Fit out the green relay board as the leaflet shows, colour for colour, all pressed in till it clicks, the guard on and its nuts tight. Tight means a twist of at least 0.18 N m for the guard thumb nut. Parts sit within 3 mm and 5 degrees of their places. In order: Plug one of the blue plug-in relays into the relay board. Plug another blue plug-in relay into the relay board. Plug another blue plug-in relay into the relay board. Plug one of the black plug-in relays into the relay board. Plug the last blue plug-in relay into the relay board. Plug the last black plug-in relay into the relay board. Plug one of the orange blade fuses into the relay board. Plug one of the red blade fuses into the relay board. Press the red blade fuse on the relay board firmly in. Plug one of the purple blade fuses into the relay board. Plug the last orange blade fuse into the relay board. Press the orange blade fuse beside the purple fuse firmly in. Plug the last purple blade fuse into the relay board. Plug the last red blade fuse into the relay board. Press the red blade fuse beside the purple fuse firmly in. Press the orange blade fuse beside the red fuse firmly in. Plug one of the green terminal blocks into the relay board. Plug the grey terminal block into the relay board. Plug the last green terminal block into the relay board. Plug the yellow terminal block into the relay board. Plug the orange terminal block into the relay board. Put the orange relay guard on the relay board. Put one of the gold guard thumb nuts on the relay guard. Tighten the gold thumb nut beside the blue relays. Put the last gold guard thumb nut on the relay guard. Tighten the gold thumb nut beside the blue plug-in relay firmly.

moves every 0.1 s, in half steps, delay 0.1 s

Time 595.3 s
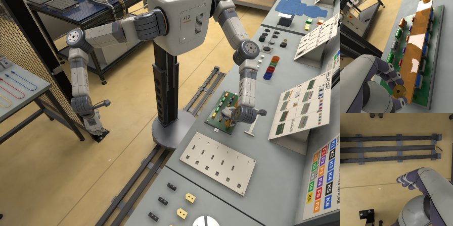C551 R399702402479571567521570432096t515488623i521606624m504606625r487607622l472604602e388617458 L577706401499600500514500401018t516470624i524438625m506437625r490457556l478458551e590631450

Lt500492498i499505499m500504499
L498500501500484500500t500496499i500502499m500502499
L498500501500460500500t500501500i500499500m500499500
L498500501500424500500t500502500i500497500m500497500
L500502500500394500500t500504500i500495500m500495500e564518540
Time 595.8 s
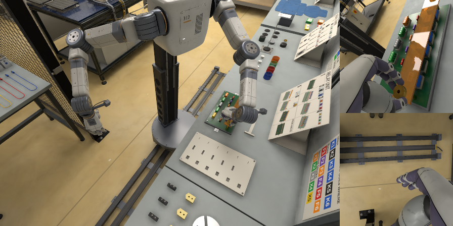C551 R399702402479571567521570432096t515488623i521606624m504606625r487607622l472604602e388617458 L577706401500600500525500403020t515472624i524437625m506437625r490457556l478458551e591632450

L500502500500376500500t500507500i500492500m500493500r500502504l500501503
L503500501500370500500t500507500i500494500m500494500r500501503
L503498501500370500500t500503500r500502507l501502506e597540604
L503498501498370501500r500500504l500501503
L501498502498374501500r500500504l500500503e577530613
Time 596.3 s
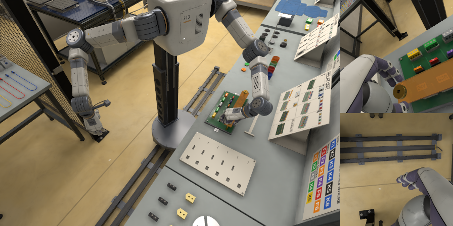C551 R399702402479571567521570432096t515488623i521606624m504606625r487607622l472604602e388617458 L577706401501600501595499469036t515479624i524428625m506428625r490458560l478460554e610639467

L499500503498378501500r500500502l500500502
L498498501497386502500r500500502
L498500501497396502500l501500501
L497498499497404502500r500501501l501500501e514526561
L497500499498408501500r500501501
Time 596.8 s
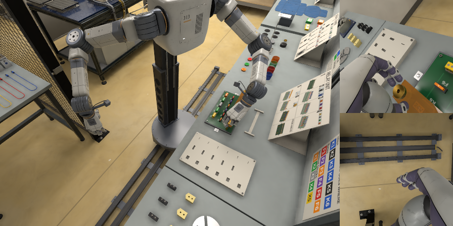C551 R399702402479571567521570432096t515488623i521606624m504606625r487607622l472604602e388617458 L578706402501600501578499563036t515479624i524428625m506428625r490459564l478460558e624644490

L497500499498408501500l500501501
L500500500499404498500r500500501
L500500500499394498500r500500501
L499500498499380498500
L499500498499372498500l501500500
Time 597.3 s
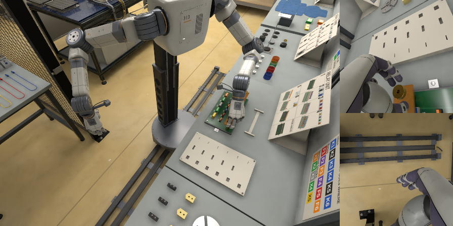C551 R399702402479571567521570432096t515488623i521606624m504606625r487607622l472604602e388617458 L577706402500600501508499600036t515479624i524428625m506428625r490459566l478461559e618656499

L499498498499370498500
L500500500501370497500e381546443
L498500501501372497500
L498500501503396496500
L497500502503426496500
